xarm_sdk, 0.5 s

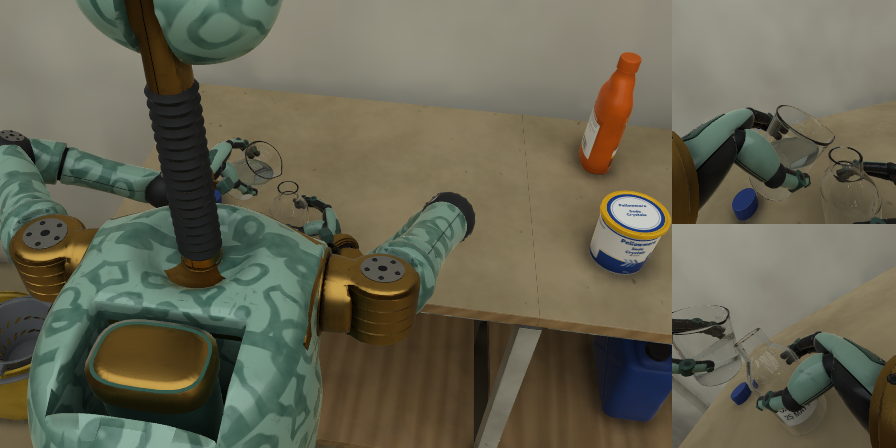R 452 -3 73, 25 95 -17, 97 -26 0, 61, tips 14 4 105, 18 77 105, 4 78 105. L 468 66 150, 41 -56 -72, -91 -20 -36, 61, tips 13 -4 104, 20 -77 105, 5 -78 105. Camera -389 -198 892, 71 10 -70, 15 -99 2
right.set_servo_cartesian([452.3, -2.9, 73.0, 179.3, -80.2, 75.8])
right.set_gripper_position(642)
right.move_thumb(13.9, 3.8, 104.6)
right.move_index(17.8, 76.8, 105.3)
right.move_middle(4.1, 77.6, 105.2)
left.set_servo_cartesian([467.8, 66.0, 150.2, -153.2, -36.3, -94.2])
left.set_gripper_position(645)
left.move_thumb(12.6, -3.7, 104.0)
left.move_index(19.6, -77.2, 104.9)
left.move_middle(5.3, -77.7, 105.2)

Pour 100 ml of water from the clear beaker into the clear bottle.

right.set_servo_cartesian([452.3, -3.9, 70.7, 181.5, -79.8, 73.6])
right.set_gripper_position(486)
right.move_thumb(17.9, 55.7, 86.6)
right.move_index(16.6, 41.7, 99.4)
right.move_middle(3.9, 57.7, 102.2)
left.set_servo_cartesian([468.2, 66.3, 150.4, -153.2, -36.2, -94.2])
left.set_gripper_position(479)
left.move_thumb(14.6, -34.8, 99.6)
left.move_index(19.1, -63.7, 105.0)
left.move_middle(4.7, -60.7, 103.2)
